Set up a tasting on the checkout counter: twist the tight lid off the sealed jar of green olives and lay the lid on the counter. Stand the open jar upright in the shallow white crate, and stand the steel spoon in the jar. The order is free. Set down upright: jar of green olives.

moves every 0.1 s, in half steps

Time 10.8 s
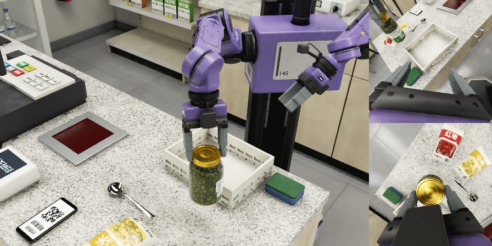C534 R508654436505597476402500481070e519610532 L568656497430569479506535593094e664587562

hold
R504490505
R505488506
hold
R503488505
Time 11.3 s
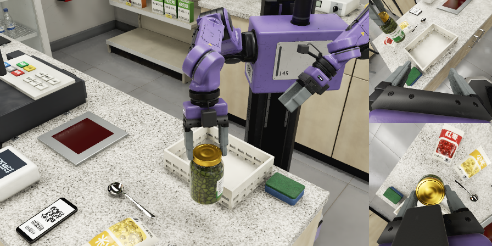C534 R509653436505597476402500481070e519609532 L568656497430569479506535593094e664587562

hold
hold
hold
Re492502502
Re477508502
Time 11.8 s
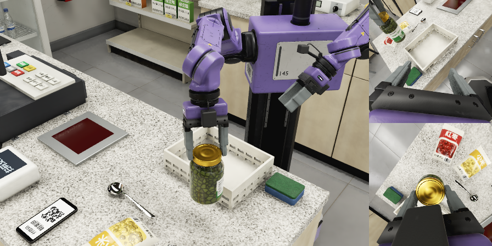C534 R509653436505597477402500481070e518609532 L568656497430569479506535593094e664587562

Re466514503
Re463518502
Re465520501
Re467522500
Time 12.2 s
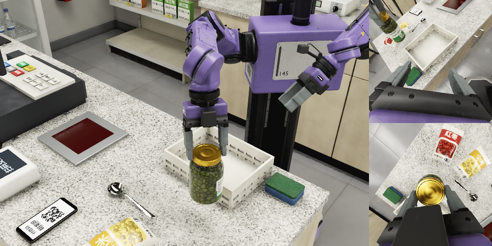C534 R509653436504597477402500481070e512612532 L568656497430569479506535593094e664587562

Re471524498
Re472526498
Re475530494
Re477530493
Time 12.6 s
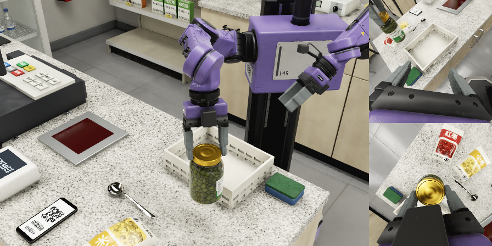C534 R509653436504597477402500481070e507617532 L568656497430568479506535593094e664587562

Re481530493
Re485530492
Re488532493
Re491532491
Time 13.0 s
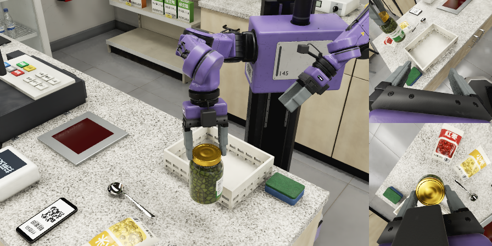C534 R509653436504597477402500481070e504623530 L568656497430569479506535593094e664587562

Re493530490
Re497530488
Re499530489
Re501530488
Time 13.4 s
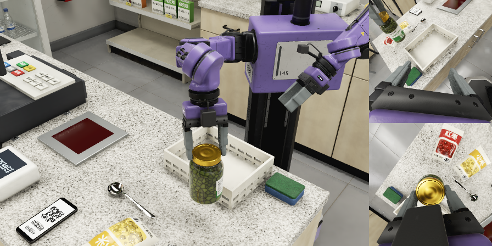C534 R508653436504597477402500481070e504629528 L568656497430569479506535593094e664587561

R507490510 L500500504501498502500
R511490519 L495502504502494504500
R519490540 L487508506502486510500
R526490561 L479510508505478515500
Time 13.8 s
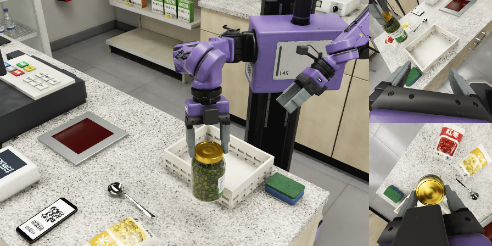C534 R510653440504597476402500481070e500633529 L566657497429566476500534594094e663587561

R537492582 L473514508507472519500
R542492599 L469518510508468521500
R547492608 L469522510508468523500
R549490614 L470522507507466523500
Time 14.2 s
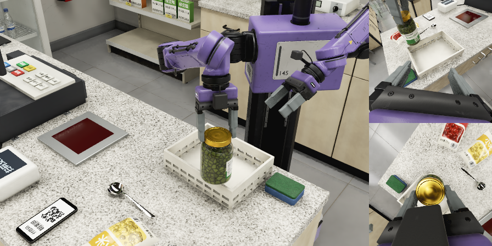C534 R517653456504597475402499481070e487636539 L560661498427559466478528594094e662588559

R551490613 L472520507507466523500
R553490612 L473520508507466523500
R549490603 L472518511509466524500e492528464
R543490590 L472518511509466524500
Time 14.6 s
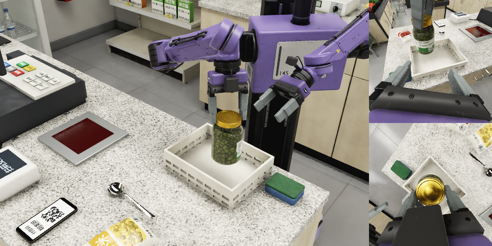C534 R526653475504597476402500481070e479639547 L555665499427550453455518588094e662593553

R532492569 L473518508508466523500
R525492548 L474520510507466523500
R515494528 L476520509507468523500
L475518507508470523500
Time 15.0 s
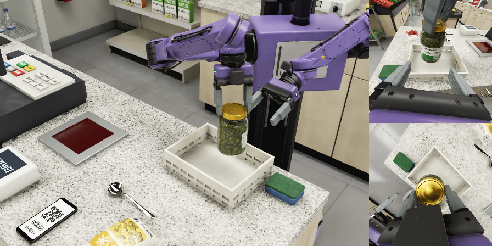C534 R529653483505597476402500481070e477639551 L550669501432543440437506577094e657598547

L480514505506474517500
L485510505503482512500
L492506506501490506500
hold
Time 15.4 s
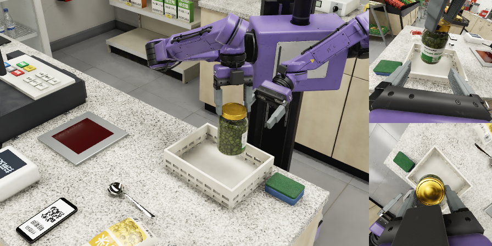C534 R529653483505597476402500481070e477639551 L547670501436540434429500570094e652601545

L502498504501498502500
hold
R502492504 L501498502
hold
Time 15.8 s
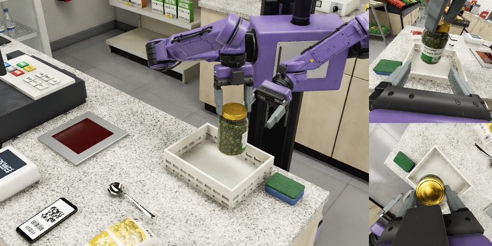C534 R529653483505597476402500481070e477639551 L547670501436539434428499569094e651601545

R502500504 L497502499
R503512501 L495504494
R503534501 L487510486
R504552500 L479516479
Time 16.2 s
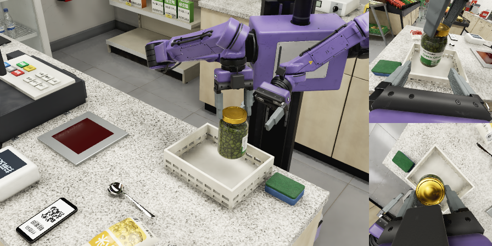C534 R530656483505597476402500481070e476641551 L546671500436540434428499570094e650602544

R502564499 L475522474
R502566499e491536509 L474524473
R503556501e494536505 L474522473
R504544503e496532502 L475524474
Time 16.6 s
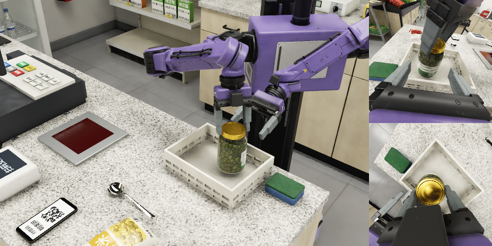C534 R530670482505597476402500481070e475647553 L540676494436540434428499570094e645607541

R504526503e499524498 L475522474
R501512502 L475524476
R501502502 L479520479
L483514484
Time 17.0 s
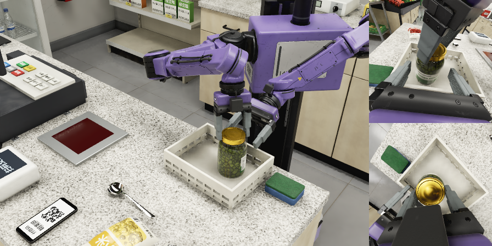C534 R530673482505597476402500481070e474650553 L536680490436540434428499570094e641612539

L489506492
R501500502500500500514
hold
hold
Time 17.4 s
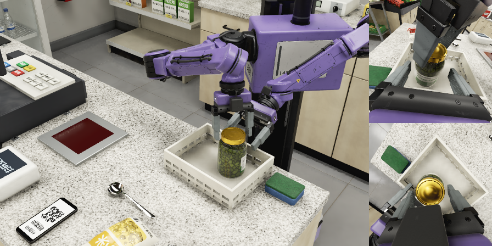C534 R530673482505597476402500481084e474650553 L535681489436539434428499570094e639614538

R501502502
hold
R500502500505500502500 L498504496
R502500499512500503500 L494506492
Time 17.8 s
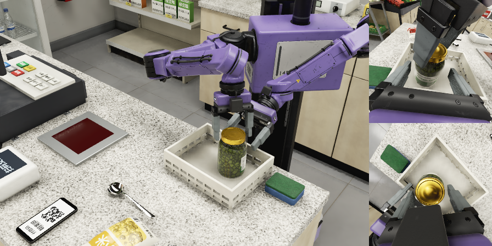C534 R530674482504597478402500481084e474650553 L535681488436539434428499570094e639614538

R501498497522500505500 L484514481e493528486
R500498496529500506500 L476518472e492546477
R500498496531500505500 L470522470e492558473
R501498497527500505500 L471520472e492556477
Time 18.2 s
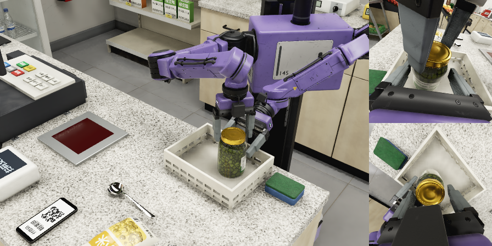C534 R530673482501600495402500481084e479648547 L530685484436540434428499570094e638621535

R502496499517500503500 L478514477e494546483
L484510485e496538486
L492504493
hold
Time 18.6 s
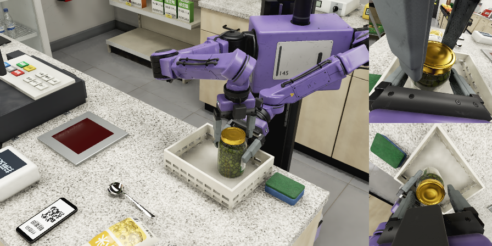C534 R530673482500600500402500481084e481646544 L527686481436540434428499570094e637628532

R500500500
R500500500500500500460 L500500500500500500460
R500500500500500500460 L500500500500500500460
R500500500500500500460 L500500500500500500460
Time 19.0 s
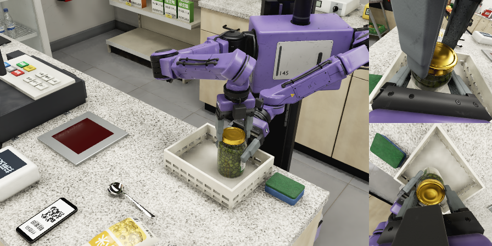C534 R530673482500600500402500481070e481646544 L528686480436539434428499569083e637628532

R502500499500500500490 L497500504500500500490
R502500499500500500490 L497500504500500500490
R502500499500500500490 L497500504500502500490
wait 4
R500500500500492500500
R500500500500482500500
R500500500500466500500
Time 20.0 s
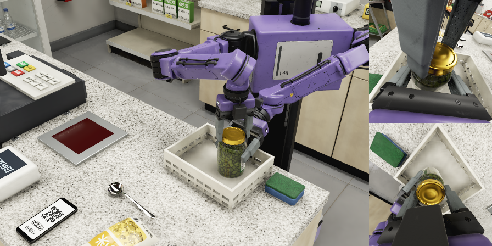C534 R530673482500600500402500479070e481646544 L528686480437539433427499568083e636628532

R502500499500448500500
R502500499500424500500
R502500499500402500500
R503500501500382500500
